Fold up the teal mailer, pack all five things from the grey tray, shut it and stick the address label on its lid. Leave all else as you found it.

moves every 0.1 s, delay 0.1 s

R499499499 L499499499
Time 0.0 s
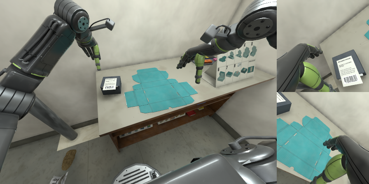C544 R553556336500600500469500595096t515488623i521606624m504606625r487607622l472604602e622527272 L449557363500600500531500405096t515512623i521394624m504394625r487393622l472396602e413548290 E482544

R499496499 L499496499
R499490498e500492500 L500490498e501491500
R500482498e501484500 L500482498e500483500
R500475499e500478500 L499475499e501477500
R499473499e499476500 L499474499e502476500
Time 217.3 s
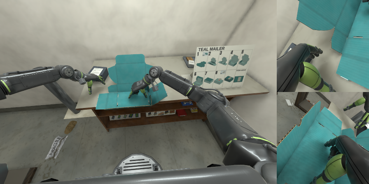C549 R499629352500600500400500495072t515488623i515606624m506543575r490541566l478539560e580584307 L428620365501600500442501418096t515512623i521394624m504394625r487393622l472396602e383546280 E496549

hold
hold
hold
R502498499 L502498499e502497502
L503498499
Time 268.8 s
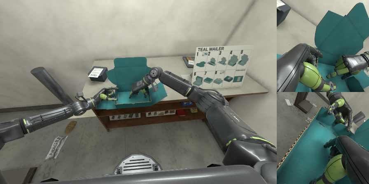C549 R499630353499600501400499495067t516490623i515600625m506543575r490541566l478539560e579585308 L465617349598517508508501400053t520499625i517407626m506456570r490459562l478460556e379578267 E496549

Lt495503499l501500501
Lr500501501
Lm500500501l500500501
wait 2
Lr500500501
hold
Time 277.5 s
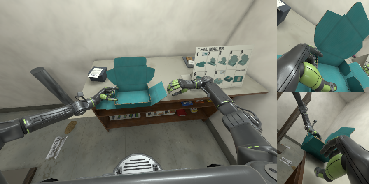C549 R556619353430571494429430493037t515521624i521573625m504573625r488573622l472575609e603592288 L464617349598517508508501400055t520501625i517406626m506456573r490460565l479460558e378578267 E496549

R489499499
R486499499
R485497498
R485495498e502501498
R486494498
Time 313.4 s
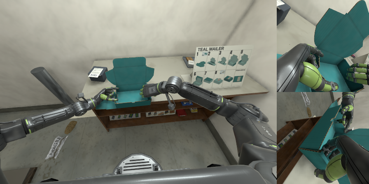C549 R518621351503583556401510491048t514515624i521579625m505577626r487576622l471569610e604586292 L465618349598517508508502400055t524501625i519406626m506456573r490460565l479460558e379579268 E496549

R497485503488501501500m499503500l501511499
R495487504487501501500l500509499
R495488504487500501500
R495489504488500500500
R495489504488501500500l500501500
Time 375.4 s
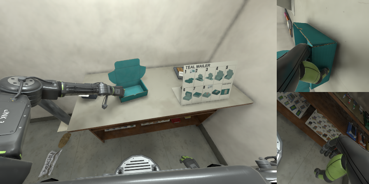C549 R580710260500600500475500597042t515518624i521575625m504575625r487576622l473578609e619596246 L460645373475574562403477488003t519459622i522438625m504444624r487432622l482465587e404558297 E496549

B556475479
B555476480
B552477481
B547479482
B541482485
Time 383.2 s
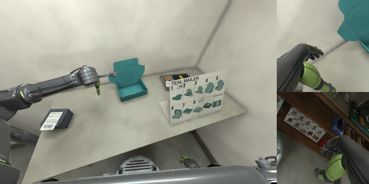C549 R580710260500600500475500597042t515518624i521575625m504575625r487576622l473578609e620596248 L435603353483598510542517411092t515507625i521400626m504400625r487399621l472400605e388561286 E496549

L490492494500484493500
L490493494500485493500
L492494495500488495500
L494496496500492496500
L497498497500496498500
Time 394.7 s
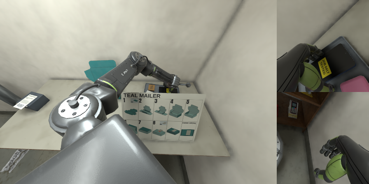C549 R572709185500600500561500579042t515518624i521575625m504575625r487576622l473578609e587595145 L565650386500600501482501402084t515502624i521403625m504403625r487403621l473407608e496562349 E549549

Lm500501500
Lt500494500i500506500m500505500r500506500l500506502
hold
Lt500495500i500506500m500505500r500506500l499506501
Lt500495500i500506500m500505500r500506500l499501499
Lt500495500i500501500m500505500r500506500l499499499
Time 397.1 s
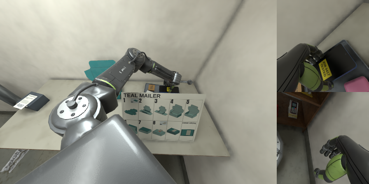C549 R572709185500600500561500579042t515518624i521575625m504575625r487576622l473578609e587595145 L565644385500600501482500402068t515494624i521411625m503411625r487416621l472416609e494558350 E549549

hold
L499488500
L497478500
L487476499
Re500500500 L473480497500499500500e475483507
L465483497500498500500
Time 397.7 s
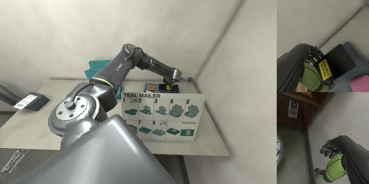C549 R571710185500600500561500579042t515518624i521575625m504575625r487576622l473578609e587595145 L561637385500600501482501402068t515494624i521411625m503411625r487416621l472416609e489554351 E549549

L461486498499498500500
L460490498499498500500
L460491498500497500500
L461492497
L460491498499498500500
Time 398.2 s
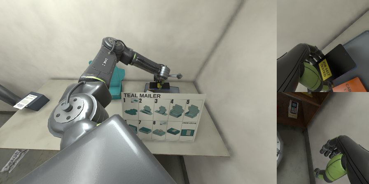C549 R572709185500600500561500579042t515518624i521575625m504575625r487576622l473578609e587595145 L541631384500600501486501401068t515494624i521411625m503411625r487416621l472416609e470549354 E549549

L459492498499497500500
L459494498500497501500
L459496498500498501500
L458496497500498500500
L458494497500497500500
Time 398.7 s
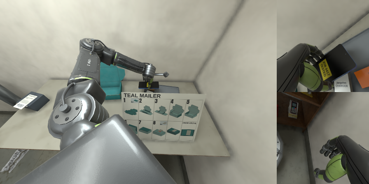C549 R572709185500600500561500579042t515518624i521575625m504575625r487576622l473578609e587595145 L519628383500600500491500400068t515494624i521411625m503411625r487416621l472416609e449549352 E549549

L460494497500497500500
L460496499500498500500
L459497500499497500500
L458496500
L459494499500498500500
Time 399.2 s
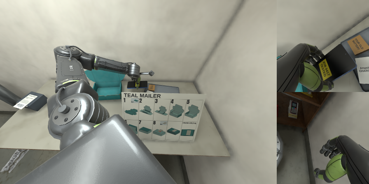C549 R572709185500600500561500579042t515518624i521575625m504575625r487576622l473578609e587595145 L497626382500600500496500400068t515494624i521411625m503411625r487416621l472416609e427552343 E549549

L459494498500497500500
L459494498500497501500
L461495498500497501500
L462496499e475511469
L462498500500498500500
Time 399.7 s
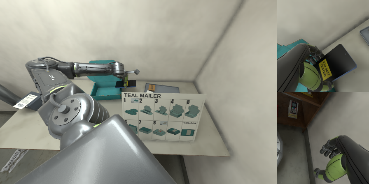C549 R572709185500600500561500579042t515518624i521575625m504575625r487576622l473578609e588595146 L475624382500600500501500400068t515494624i521411625m503411625r487416621l472416609e408557328 E549549

L460500500500497500500
L460501499500497500500
L461500499500498500500
L460498498500498501500e486505469
L460499498500497501500
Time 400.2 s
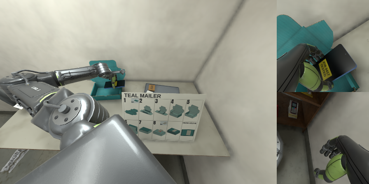C549 R572710185500600500561500579042t515518624i521575625m504575625r487576622l473578609e588595146 L453625382500600500505500400068t515494624i521411625m503411625r487416621l472416609e397561310 E549549

L463505497
L467511497500498500500
L477513498
L487512499
L495507500
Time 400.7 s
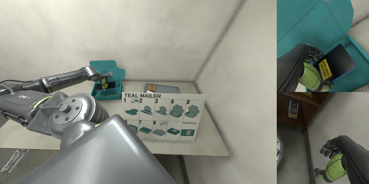C549 R572710185500600500561500579042t515518624i521575625m504575625r487576622l473578609e588595146 L436630381500600500508500400068t515494624i521411625m503411625r487416621l472416609e393562298 E549549

hold
hold
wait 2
Lt501466495m502511499
L503498500
L504498500
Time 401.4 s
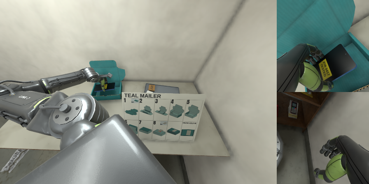C549 R572710185500600500561500579042t515518624i521575625m504575625r487576622l473578609e588595146 L435631381500600500508500400068t515494624i521411625m504411625r487416621l472416609e392562297 E549549

hold
hold
hold
L502506501e501505501
L504513501
L505519501
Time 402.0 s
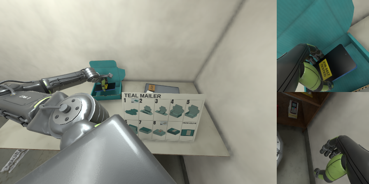C549 R572710185500600500561500579042t515518624i521575625m504575625r487576622l473578609e588595146 L436632381500600500508500400068t515494624i521411625m505411625r487416621l472416609e393563298 E549549

L505523500
L502525499
L500524499e502510503
L499519499
L501511499
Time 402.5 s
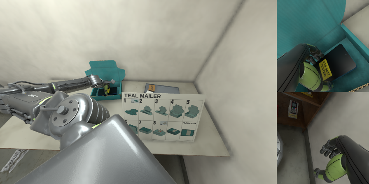C549 R572710185500600500561500579042t515518624i521575625m504575625r487576622l473578609e588595146 L437645381500600500508500400068t515494624i521411625m505411625r487416621l472416609e394567301 E549549

L501504500
hold
hold
hold
L501499500
L502502501
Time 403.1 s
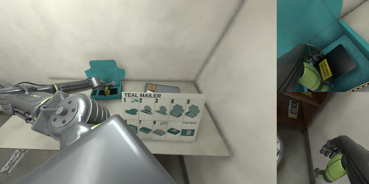C549 R572709185500600500561500579042t515518624i521575625m504575625r487576622l473578609e588595146 L437648381500600500508500400068t515494624i521411625m505411625r487416621l472416609e395568302 E549549

L502504501
L502504501t502466495m499511499r501503500
L501504500
L500500499t502467494i500519498m499512499r500504500l500503500
hold
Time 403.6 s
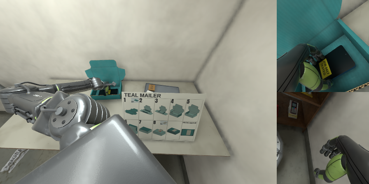C548 R572709185500600500561500579042t515518624i521575625m504575625r487576622l473578609e588595146 L437649382500600501508501400062t515490625i521415625m504411625r488418621l472416609e395569303 E549549

Lm500513498r500504500
Lr500504500
hold
Lr500499500
L501499501500500500500
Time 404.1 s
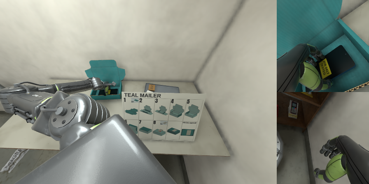C549 R572709185500600500561500579042t515518624i521575625m504575625r487576622l473578609e588595146 L437648381500600501508501400062t515489625i521414626m505411626r487424621l472418609e395568303 E549549

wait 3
Lt503468493r500501500
Lt502482498i500511499m500507499
Lt500498500i500501500m500501500r500499500
L501500500t500502500i500498500m500498500r500497500l500498500
Lt500504500i500496500m500496500r500495500l500496500
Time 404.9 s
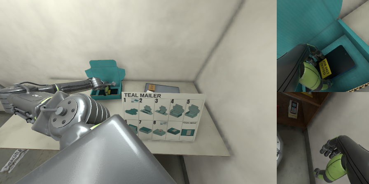C549 R572709185500600500561500579042t515518624i521575625m504575625r487576622l473578609e588595146 L437648381500600501508501400062t515490625i521414625m505411626r488422621l472418609e395568303 E549549

Lt500512500i500490500m500490500r500486500l500490499
Lt500511500i500488500m500489500r500486500l500488498
Lt500507499i500490499m499495499
L501499500t500501500i500500499m499503500r500496500
Li500504500m500506500
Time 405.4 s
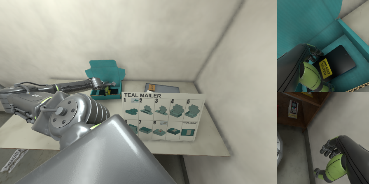C549 R572709185500600500561500579042t515518624i521575625m504575625r487576622l473578609e588595146 L437649381500600501508501400086t515501625i521401625m504400625r487407621l472405607e395568303 E549549

Lm500504500
hold
Li500501500
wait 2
L501489500499500500500
L502477498499501500500
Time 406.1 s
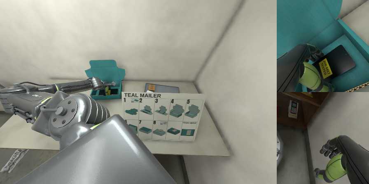C549 R572709185500600500561500579042t515518624i521575625m504575625r487576622l473578609e588595146 L437649381500600501508501400080t514501625i521406625m504405625r487405622l472404607e395568303 E549549

L505466495500503500500
L508460492500505500500e494488487
L516461488500510501500
L525466486500514501500
L533480491500517501500
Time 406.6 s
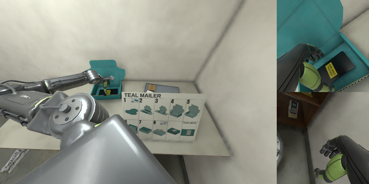C549 R572709185500600500561500579042t515518624i521575625m504575625r487576622l473578609e588595146 L441631378500600500500500400080t515501625i521406625m504405625r487405622l472404607e392562298 E549549

L537493497500518500500
L539497500500518500500e507499520
L538496500500518501500
L538495499501518500500
L537495498501518500500
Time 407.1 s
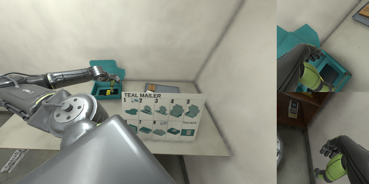C549 R572709185500600500561500579042t515518624i521575625m504575625r487576622l473578609e588595146 L459626375498600501467500406080t515501625i521406625m504405625r487405622l472404607e395558305 E549549

L534497500500518500500
L533499504500518500500
L531501507501517500500
L530502508501517501500
L529502508501518501500
